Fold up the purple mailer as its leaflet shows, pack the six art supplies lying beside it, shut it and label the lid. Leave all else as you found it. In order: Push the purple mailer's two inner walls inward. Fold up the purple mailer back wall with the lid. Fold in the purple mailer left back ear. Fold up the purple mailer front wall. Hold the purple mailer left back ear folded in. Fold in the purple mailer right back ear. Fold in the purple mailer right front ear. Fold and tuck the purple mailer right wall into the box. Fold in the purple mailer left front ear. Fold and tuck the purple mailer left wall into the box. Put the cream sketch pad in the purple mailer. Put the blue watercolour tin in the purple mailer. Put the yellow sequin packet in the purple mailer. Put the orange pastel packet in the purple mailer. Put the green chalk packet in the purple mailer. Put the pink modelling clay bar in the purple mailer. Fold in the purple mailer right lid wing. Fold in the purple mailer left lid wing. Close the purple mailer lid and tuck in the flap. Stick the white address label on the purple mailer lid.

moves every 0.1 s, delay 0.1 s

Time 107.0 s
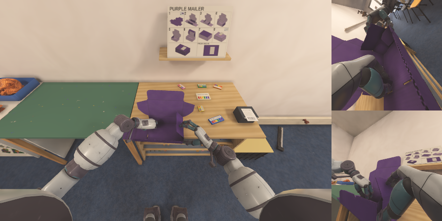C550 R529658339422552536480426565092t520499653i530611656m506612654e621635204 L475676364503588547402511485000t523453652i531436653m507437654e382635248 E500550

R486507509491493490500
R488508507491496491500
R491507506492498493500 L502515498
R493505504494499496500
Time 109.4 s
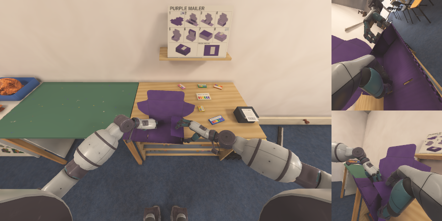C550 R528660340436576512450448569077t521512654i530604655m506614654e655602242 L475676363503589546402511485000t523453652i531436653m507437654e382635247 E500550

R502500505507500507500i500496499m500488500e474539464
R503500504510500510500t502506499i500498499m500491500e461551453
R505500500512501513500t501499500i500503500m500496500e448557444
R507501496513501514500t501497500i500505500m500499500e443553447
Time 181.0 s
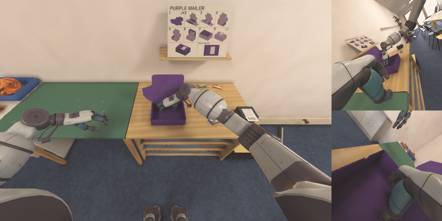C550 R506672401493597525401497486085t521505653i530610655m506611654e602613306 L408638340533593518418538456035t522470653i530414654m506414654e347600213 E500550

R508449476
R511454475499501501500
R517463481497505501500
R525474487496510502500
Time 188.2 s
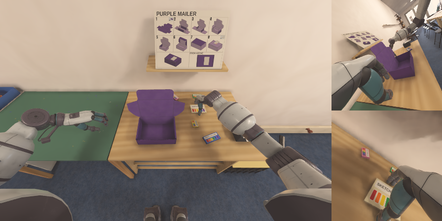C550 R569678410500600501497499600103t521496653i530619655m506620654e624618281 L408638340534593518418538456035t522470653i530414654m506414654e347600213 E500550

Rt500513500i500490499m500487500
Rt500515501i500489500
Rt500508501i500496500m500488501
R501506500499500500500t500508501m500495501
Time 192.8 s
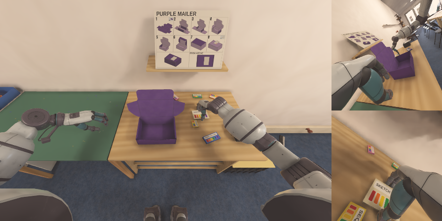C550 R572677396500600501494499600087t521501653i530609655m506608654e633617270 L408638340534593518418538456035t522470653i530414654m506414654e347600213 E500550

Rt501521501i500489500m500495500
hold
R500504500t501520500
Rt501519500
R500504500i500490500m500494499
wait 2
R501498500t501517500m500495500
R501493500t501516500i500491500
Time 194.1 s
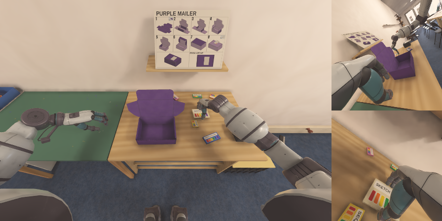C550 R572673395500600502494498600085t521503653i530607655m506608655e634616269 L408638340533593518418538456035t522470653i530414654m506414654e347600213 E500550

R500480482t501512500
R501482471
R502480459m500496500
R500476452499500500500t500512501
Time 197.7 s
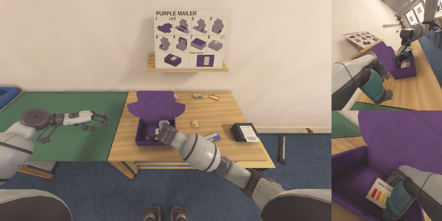C550 R498676347500600502497498600105t522494652i530618654m506622654e600641266 L408638340533593518418538456035t522470653i530414654m506414654e347600212 E500550

Rt500503501
R500499500
R500491500
R500481500t500501500
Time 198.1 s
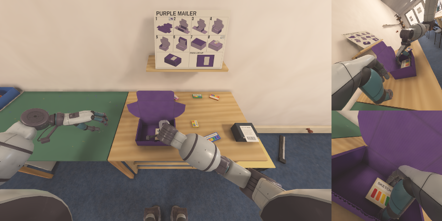C550 R498675347500600502497498600100t522497653i530618654m506618654e600641266 L408638340533593518418538456035t522470653i530414654m506414654e347600212 E500550

R501467500
R501457500e498494516
R502449500e497492521
R505450500t500503500i500498500m500498500e498491521
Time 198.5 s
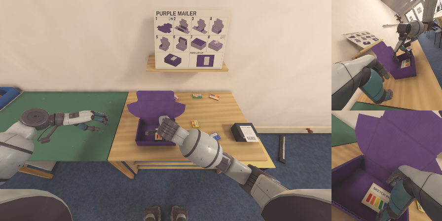C550 R498659348500600502497498600100t522498653i530618654m506618654e599639272 L408638340534593518418538456035t522470653i530414654m506414654e347600212 E500550

R522466500499499500500t500506500i500494500m500494500e515489508
R540485501499498499500t500509500i500491500m500491500e536484493
R553496500499497499500t499510500i500489500m500490500e550480483
R555496500499496500500t499505500i500494500m500495500e553477480
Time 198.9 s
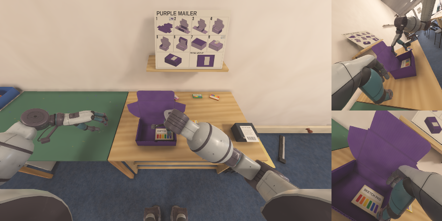C550 R509650348500600502495498600086t522505653i530611654m506611654e606635273 L408638340534592518419538456035t522470653i530414654m506414654e347600212 E500550

R554497499498496500500t500505500i500496500m500495500e552476478
R552497499499496500500i500498500m500499500e551473477
R551498498499496500500t500506500i500496500m500498500e551468475
R552502496499495500500t500501500i500499500
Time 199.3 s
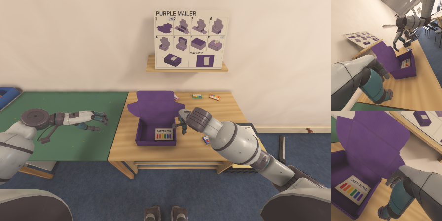C550 R530648347500600501490499599074t522511653i530605654m506606654e626625264 L408638340534592518419538456035t522470653i530414654m506414654e347600212 E500550

R554503496500494500500
R554505495500492500500
R554506493500492501500i500501500
R554507492500492501500
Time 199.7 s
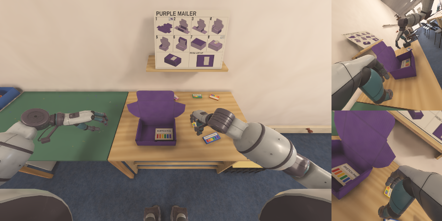C550 R551650346501600500480500598073t522512653i530604654m506605654e646610253 L408638340534592518419538456035t522470653i530414654m506414654e347600213 E500550

R554509491500491500500
R553509491499491500500
R549515492499492501500
R542524493500494501500e519455485
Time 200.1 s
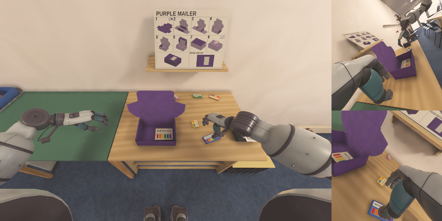C550 R572653342501600500468500595073t522511653i530605654m506605654e663587240 L408638340534592518419538456035t522470653i530414654m506414654e347600213 E500550

R525538494500496500500
R510543497
R501532499
R500513500
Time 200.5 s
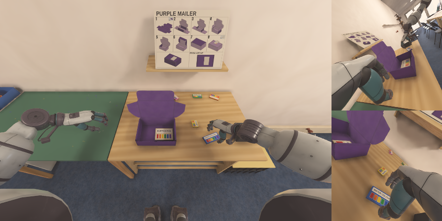C550 R581668340500600500464500593073t521511653i530605654m506605654e667579236 L408638340533593518418538456035t522470653i530414654m506414654e347600212 E500550

hold
hold
R500500500
R500506502
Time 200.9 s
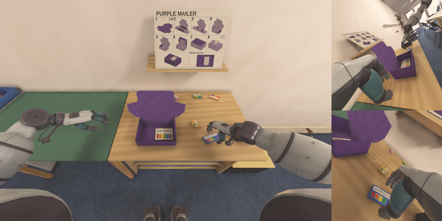C550 R581669340500600500464500593073t522511653i530605654m506605654e666581235 L408638340533593518418538456035t522470653i530414654m506414654e347600213 E500550

R499518504500501501500
R499525504
R499522502500501500500
R500513501
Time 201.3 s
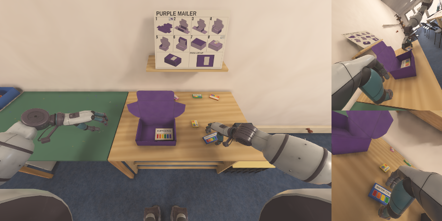C550 R581676341499600500465500594073t521511653i530605654m506605654e664585235 L408638340533593518418538456035t522470653i530414654m506414654e347600212 E500550

hold
Rt500502500i500498500m500499500
Rt500506500i500495500m500495500
Rt500509500i500491500m500492500
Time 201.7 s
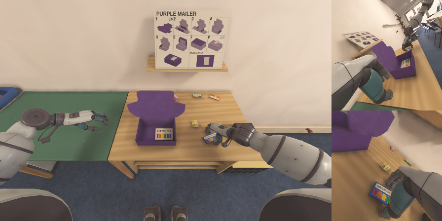C550 R581677342500600500465500594073t521511653i530604654m506605654e663588235 L408638340533593518418538456035t522470653i530414654m506414654e347600213 E500550

Rt500512500i500488500m500489500
Rt500512500i500488500m500489500
R501504500t500511500i500488500m500489500
R501504500t500510500i500495500m500496500
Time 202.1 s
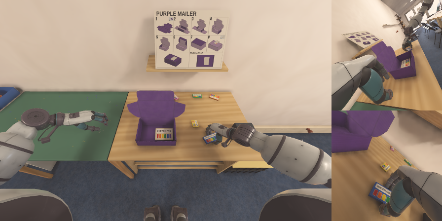C550 R581677342500600500465500594053t521520653i529593655m506592654e663587235 L408638340534593518418538456035t522470653i530414654m506414654e347600213 E500550

Rt501500500i500495500m500501500
Rt500502500i500498500m500499500
Rt501507499i500494499m500496499
R501501500t501513498i500492498m500495499
R501496500
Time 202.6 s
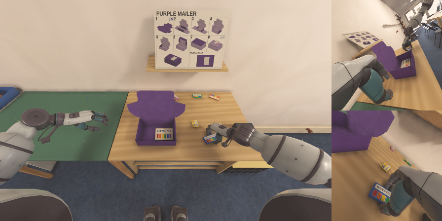C550 R581677342500600500465500594048t521521653i530589654m506590654e663587235 L408638340534593518418538456035t522470653i530414654m506414654e347600213 E500550

R500490500t501514498i500491499m500495499
R500485500
R499483498t500513498
R500480496
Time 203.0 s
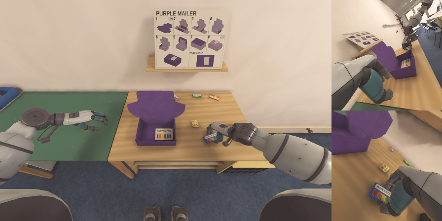C550 R581672341500600500465500594047t521522653i530589655m506589654e665584235 L408638340533593518418538456035t522470653i530414654m506414654e347600212 E500550

R500475495t500512498
R500469496i500492498
R493464499500501500500
R481462502500503500500
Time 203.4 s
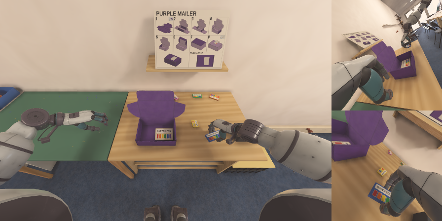C550 R581662340500600500465500594047t521521653i530589655m506589654e667578235 L408638340533593518418538456035t522470653i530414654m506414654e347600213 E500550

R465468504499505500500
R451480506499508500500
R442489508500509500500
R439493508500510500500
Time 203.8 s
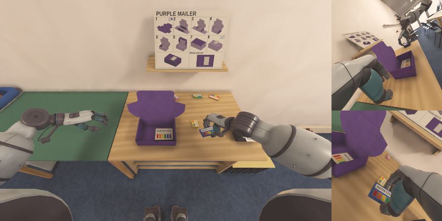C550 R563651342499600500475500597047t521521653i530589654m506589654e659594242 L408638340533593518418538456035t522470653i530414654m506414654e347600213 E500550

R440493507500510500500e451564535
R441494505500510500500e446558536
R441495504500509499500e444552536
R440497504500507499500e440547536
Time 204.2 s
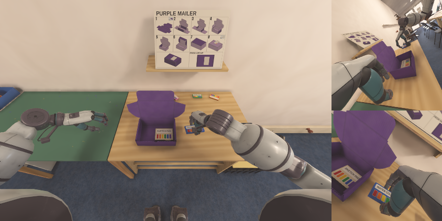C550 R543649344499600500487500599047t521521653i530589654m506589654e644612252 L408638340533593518418538456035t522470653i530414654m506414654e347600212 E500550

R439499504500506499500e440541534
R439502503500505500500e439535531
R440503503500504500500e441529528
R442506502500503499500
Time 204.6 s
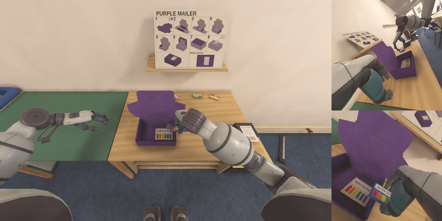C550 R516649346499600500496500600047t521521653i530589654m506589654e615632268 L408638340533593518418538456035t522470653i530414654m506414654e347600213 E500550

R448513502500503499500
R457527501501503500500
R471541501e477514494
R485550501e493510487
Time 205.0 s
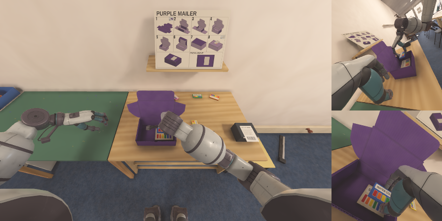C550 R500656346500600500500500600047t521521653i530589654m506589654e600638272 L408638340533593518418538456035t522470653i530414654m506414654e347600212 E500550

R496547502e502506485
R501537500e504504486
R502522500t501507499i500496499m500498499e504501491
Rt500499500i500499500m500499500
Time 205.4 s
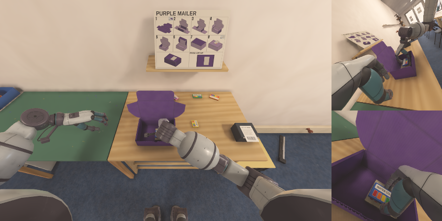C550 R497672347500600500500500600047t521521653i530589654m506589654e597641268 L408638340533593518418538456035t522470653i530414654m506414654e347600212 E500550

R500502500i500501500m500501500
hold
Rt500500499i500501500m500502500
Rt500499500i500501500m500502500
Rt500495500i500506500m500505500
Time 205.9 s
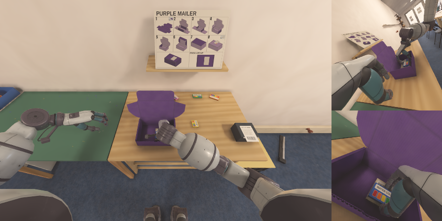C550 R497674347500600500500500600051t521519653i530590654m506591654e598641267 L408638340533593518418538456035t522470653i530414654m506414654e347600212 E500550

Rt500494500i500509500m500508500
Rt500496500m500507500
Rt501500500
hold
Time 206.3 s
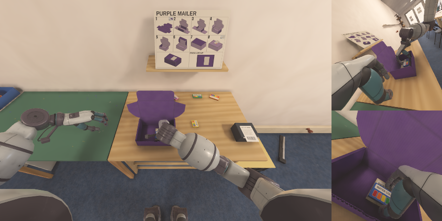C550 R497674347500600500500500600064t521514653i530599654m506599654e598641266 L408638340533593518418538456035t522470653i530414654m506414654e347600212 E500550

hold
Rt500501500
hold
R500495500
R500487500
R500475500
R500465499
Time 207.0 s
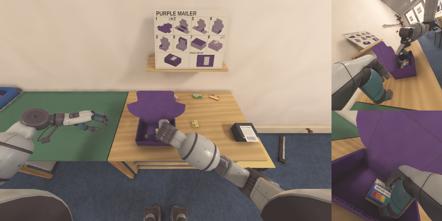C550 R497672347500600500500500600063t521516653i530599654m506599654e598641267 L408638340533593518418538456035t522470653i530414654m506414654e347600212 E500550

R501457498e496494517
R500452498e494493521
R512459499t500497500i500504500m500504500e505491515
R533475499t500494500i500507500m500507500e526488499
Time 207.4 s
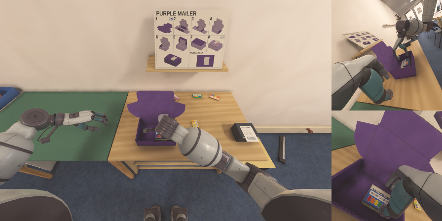C550 R497656346499600501500499600063t521516653i530599654m506599654e597639273 L408638340534593518418538456035t522470653i530414654m506414654e347600212 E500550

R553490499499499499500t500491500i500509500m500509500e547484484
R561495498499499500500e555480477
R561496500e556477476
R559497503500499500500e554473476
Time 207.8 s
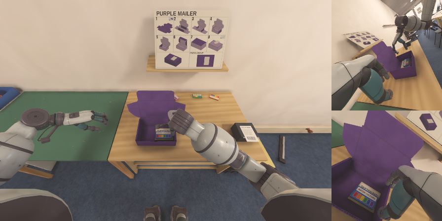C550 R515649346500600500499500600079t521508653i530608655m506608654e612633269 L408638340534592518419538456035t522470653i530414654m506414654e347600213 E500550

R556499512e549471480
R552502522500498500500
R548507532499497500500
R543509539500497500500
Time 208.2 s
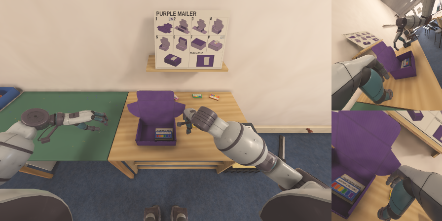C550 R537649350500600500497500600082t521507653i530609654m506609654e632622261 L408638340534592518419538456035t522470653i530414654m506414654e347600213 E500550

R539513542500497500500
R535518541500497500500
R527529532
R515544517
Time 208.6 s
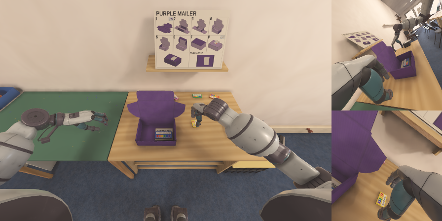C550 R553653366500600499492501600082t521507653i530609654m506609654e639615261 L408638340533593518418538456035t522470653i530414654m506414654e347600212 E500550

R505544505
R500526500
hold
R499502499501500500500
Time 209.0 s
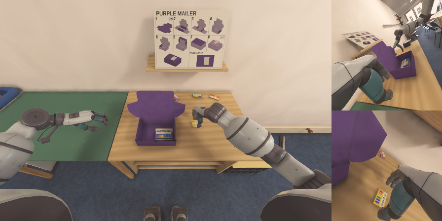C550 R557667371500600499492501600082t521507653i530609654m506609654e637618259 L408638340533593518418538456035t522470653i530414654m506414654e347600212 E500550

hold
hold
R498513501
R497525502e494507499
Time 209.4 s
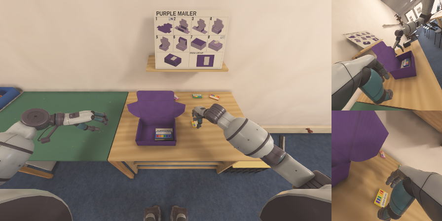C550 R557668370500600500492500600082t521507653i530609654m506609654e637618258 L408638340533593518418538456035t522470653i530414654m506414654e347600212 E500550

R497528502e494507498
R499518502
R499509501
R500505499
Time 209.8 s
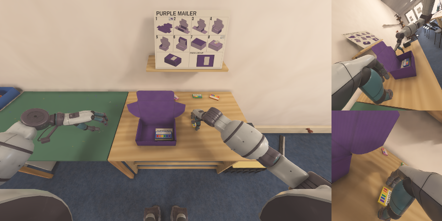C550 R556677371500600500492500600082t521507653i530609654m506609654e635620258 L408638340533593518418538456035t522470653i530414654m506414654e347600212 E500550

hold
hold
Rt500504500i500498500m500498500
Rt500508500i500494500m500495500
Rt500511500i500491500m500491500
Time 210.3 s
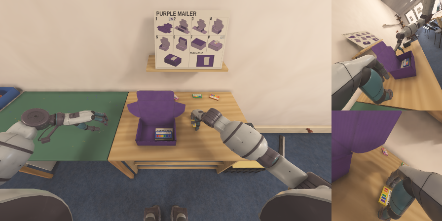C550 R556677372500600501492499600081t521507653i530608654m506609654e635621258 L408638340533593518418538456035t522470653i530414654m506414654e347600213 E500550

Rt500513500i500489500m500488500
Rt500513500i500489500m500488500
Rt500511500i500495500m500489500
Ri500495500m500496500
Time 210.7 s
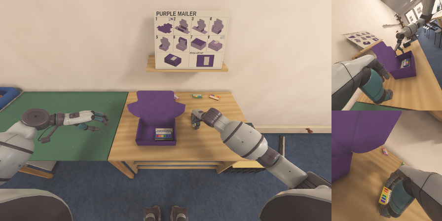C550 R556677371500600500492500600057t521518653i530596655m506596654e635621258 L408638340533593518418538456035t522470653i530414654m506414654e347600213 E500550

Rt500501500i500498500m500501500
Rt501506499i500495499m500499499
Rt501512499i500492499m500497499
R500500500m500496499
R500495500t501514498i500491499m500495499
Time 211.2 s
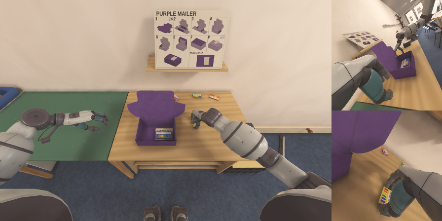C550 R556677371500600500492500600056t521519653i530594654m506595654e635621258 L408638340533593518418538456035t522470653i530414654m506414654e347600213 E500550

R500490500m500494499
R501485500t501512499
R501483498
R501480496t500512499m500495500
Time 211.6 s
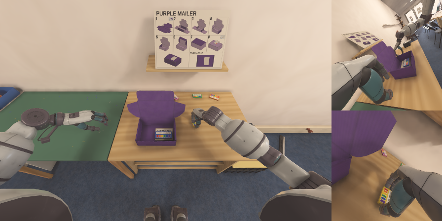C550 R556673371500600500492500600054t522519653i530594654m506594654e636620258 L408638340533593518418538456035t522470653i530414654m506414654e347600212 E500550

R501476495
R500470497
R497465496
R491461491
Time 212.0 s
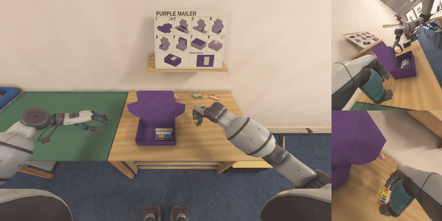C550 R557662370500600501492499600054t521519653i530593654m506594655e638617259 L408638340533593518418538456035t522470653i530414654m506414654e347600213 E500550

R482466480500501500500e501496506
R474477469500503500500
R466488461499503500500
R461491458499503500500
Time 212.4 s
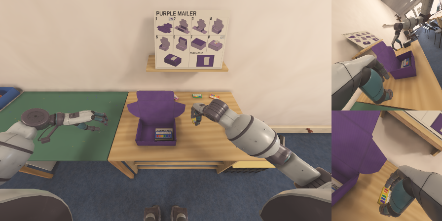C550 R549651360500600501494499600054t521519653i530593654m505594655e639616260 L408638340534593518418538456035t522470653i530414654m506414654e347600212 E500550

R455492463499503500500
R450495472
R445499483499502499500e456528521
R443502493e451526525
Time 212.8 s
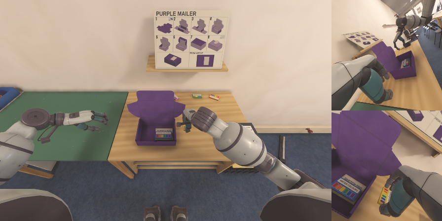C550 R531648347499600501498499600054t521519653i530593654m505594655e629625261 L408638340533593518418538456035t522470653i530414654m506414654e347600213 E500550

R443505498e448524525
R443505500e447522523
R447511500500501500500e452519517
R454522501e460516508
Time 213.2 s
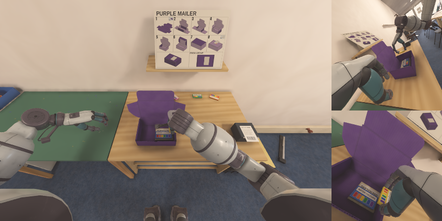C550 R508650346500600500499500600054t521519653i530593654m505594655e609635270 L408638340533593518418538456035t522470653i530414654m506414654e347600213 E500550

R468536500e476513497
R483544501e491510488
R496542501e501507485
R501533502e505504487
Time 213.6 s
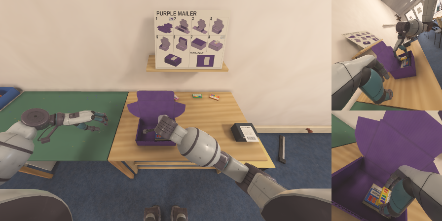C550 R497664347501600500500500600054t521519653i530593654m505594655e597640271 L408638340533593518418538456035t522470653i530414654m506414654e347600212 E500550

R502520501t500506499i500496499m500498499
R501509501t501500500i500499500m500499500
Rt500499500i500501500m500501500
hold
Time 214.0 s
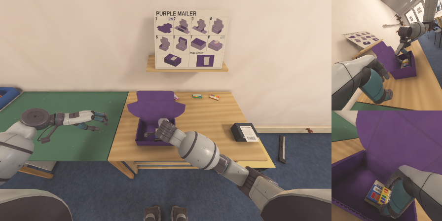C550 R497671347500600500500500600057t521517653i530594654m505594655e598641268 L408638340533593518418538456035t522470653i530414654m506414654e347600212 E500550

Rt499500500i500501500m500502500
Rt500499500i500502500m500502500
Rt500495500i500506500m500505500
Rt500492500i500509500m500508500
